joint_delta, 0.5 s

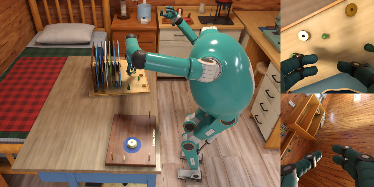R joints 15 44 48 114 -23 58 65, 377 -383 1192, 40 73 56, -88 13 46, 19, tips 0 -19 145, 12 18 147, -12 18 147. L joints 117 40 -84 87 -80 84 154, 513 19 903, -1 1 -100, 13 99 1, 33, tips 0 26 129, 12 -24 130, -12 -24 130. Torso joints 415. Base. Camera 161 1278 1765, 18 -76 -62, -97 -23 0

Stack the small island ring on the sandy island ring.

R500500500500500500500501t500499500i500500500m500500500 L512349500340494500492501t500500500i500500500m500500500 B500500500
